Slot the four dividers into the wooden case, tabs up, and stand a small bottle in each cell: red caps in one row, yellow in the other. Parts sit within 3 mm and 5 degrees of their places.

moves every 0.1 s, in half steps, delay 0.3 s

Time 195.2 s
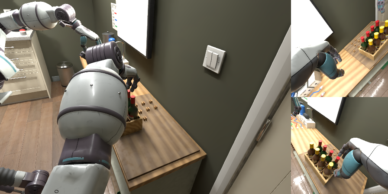C533 R480595397488597521560490579063t521517653i530599655m506600655e468584256 L420586493501600500401501486033t521469653i530416655m506416654e281549502

R519606495509526512500
R513612495512528514500
R509614494512528514500e474568478
R505610497509526512500
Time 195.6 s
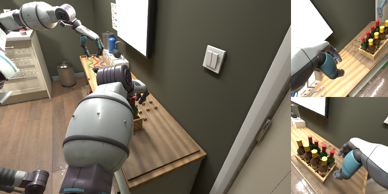C533 R488612394483594529574492567070t521513653i530603655m506603655e464598249 L420586493501600500401501486033t521469653i530416655m506416654e281549502

R503604497509524512500
R501592498507520511500
R501572498506516507500
R502546500505512505500
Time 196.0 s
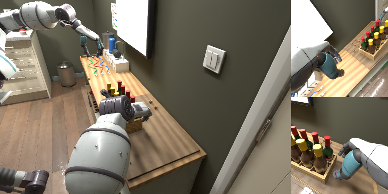C533 R489632393481590539585496553070t521513653i530603655m506603655e459608246 L420586493501600500401501486033t521469653i530416655m506416654e281549502

R500530500
R500514500500504500500
R500506500500502500500
hold
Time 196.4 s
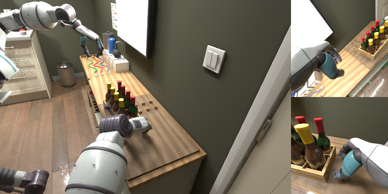C533 R489648393480587545591499542070t521513653i530603655m506603655e455619244 L420586493501600500401501486033t521469653i530416655m506416654e281549502

hold
hold
R499500502
R496500507
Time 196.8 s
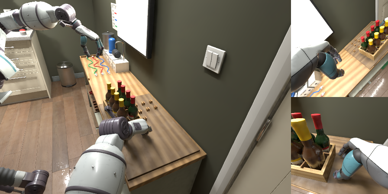C533 R489650393480587546592499540070t521513653i530603655m506603655e455621244 L420586493501600500401501486033t521469653i530416655m506416654e281549502

R495500512
R495500512
R494500510
R494500510
R494500510
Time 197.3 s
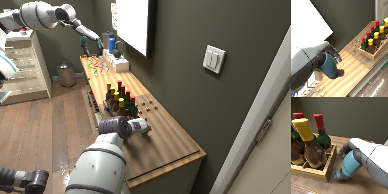C533 R489650395480587546591499540070t521513653i530603655m506603655e455621245 L420586493501600500401501486033t521469653i530416655m506416654e281549503

R495500512
R495500512
R494500510t501500500
R493500512
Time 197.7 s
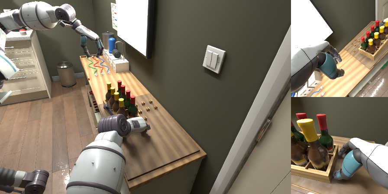C533 R488650397480587546592499540070t521513653i530603655m506603655e456622247 L420586493501600500401501486033t521469653i530416655m506416654e281549503

R491500515
R490500517t504500500
R486502520i502501500
R487502522t506500501i503501500
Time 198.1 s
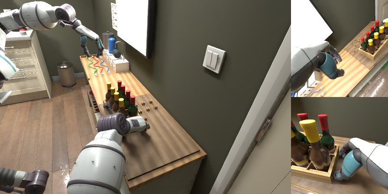C533 R487650397481587546592500540070t518513653i528603655m506603655e456622249 L421586493501600500401501486033t521469653i530416655m506416654e281549503

R487502522t507500501
R487502522t508499501i504500500
R488502519
R488502519t508499501
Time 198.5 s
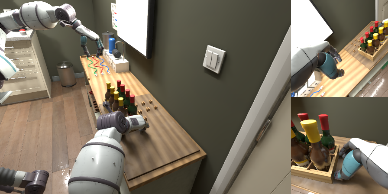C533 R486650400480587545592500540070t518513653i528604655m506603655e457623251 L420586493501600500401501486033t521469653i530416655m506416654e281549502

R488500519t508499500
R486500520t509499500
R486500520
R486500520
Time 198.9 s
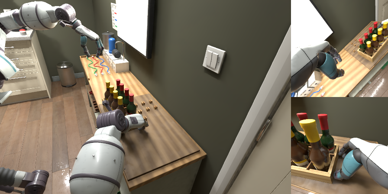C533 R485650402480587545592500540070t519513653i530604654m506603655e458623253 L421586493501600500401501486033t521469653i530416655m506416654e281549503

R486500520t509499501
R488500517
R489500515t509499500
Rt509499500
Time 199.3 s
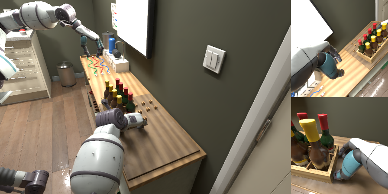C533 R484650404480587545592500540070t520513653i530604654m506603655e458624255 L420586493501600500401501486033t521469653i530416655m506416654e281549503

Rt510499500i501499500
hold
hold
R495496503
R499490496
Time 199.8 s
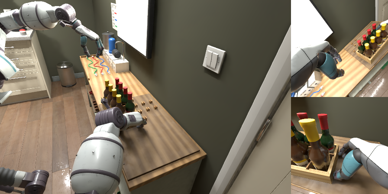C533 R483650405481587545591499540070t520513653i530603654m506603655e459624256 L421586493501600500401501486033t521469653i530416655m506416654e281549503

R506478484t510499501
R516466471498500500500
R516446467493500498500t505500500i499500500
R514424472486498493500t495501500e523430494
R509408479481498490500t492501499
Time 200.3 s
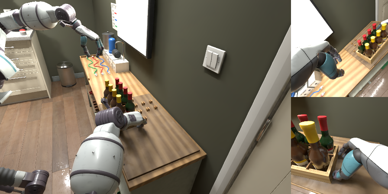C533 R484647403480587545591499541071t528512654i531603654m506603655e459621253 L420586494501600500401501486033t521469653i530416655m506416654e281549503

R502398485479496491500t492501500
R495394489477496491500
R489392490475496490500
R484394494474496488500
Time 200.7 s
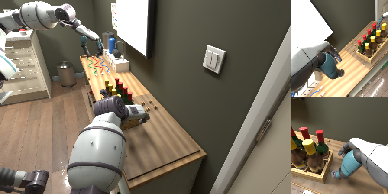C533 R487631397485592536591499542070t524513653i530603654m506603655e464606254 L420586493501600500401501486033t521469653i530416655m506416654e281549503

R479394497474496488500
R473398500477496489500
R470404503479496491500
R470420503482496492500
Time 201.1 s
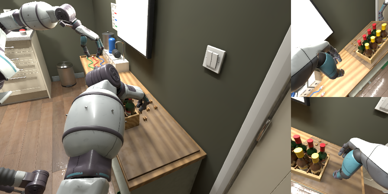C533 R485612395490597522590499544070t521513654i530603654m506603655e468591259 L420586493501600500401501486033t521469653i530416655m506416654e281549503

R474436504484498494500
R482454502486498495500
R488470503
R494486501496498499500
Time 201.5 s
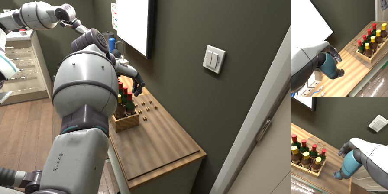C533 R480592394497600507588499547070t521513654i530603654m506603655e471573268 L420586493501600500401501486033t521469653i530416655m506416654e281549503

hold
R500500500500500500500
hold
hold
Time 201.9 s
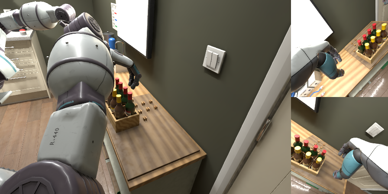C533 R477585394500600500588500548070t521513654i530603654m506603655e471566272 L420586493501600500401501486033t521469653i530416655m506416654e281549503

hold
hold
hold
hold
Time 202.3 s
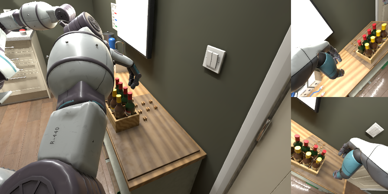C533 R477585394500600501588500548070t521513654i530603654m506603655e471566272 L420586493501600500401501486033t521469653i530416655m506416654e281549502

hold
hold
hold
hold
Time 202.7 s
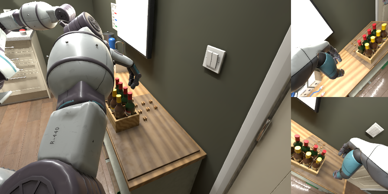C533 R477585394500600501588500548070t521513654i530603654m506603655e471566272 L420586493501600500401501486033t521469653i530416655m506416654e281549502

done
